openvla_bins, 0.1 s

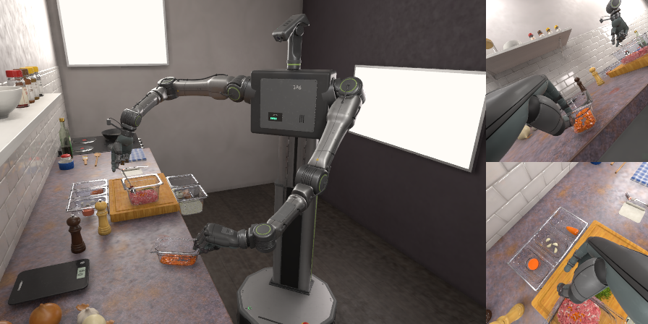R -607 25 1572, 2 92 -38, -55 33 77, 15, tips 18 32 148, 18 79 149, 7 52 88, -12 48 79, -26 47 71. L -158 306 1165, -70 63 33, 71 68 18, 0, tips 19 -45 147, 20 -65 149, 7 -53 74, -12 -51 67, -26 -50 60. Camera 722, 0 -95 -32

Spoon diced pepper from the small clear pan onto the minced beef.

128 128 128 128 129 128 34 128 128 128 128 128 128 128 128 128 128 128 128 128 128 128 128 128 128 128 128 128 0 128 128 128 128 128 128 128 128 128 128 128 128 128 128 128
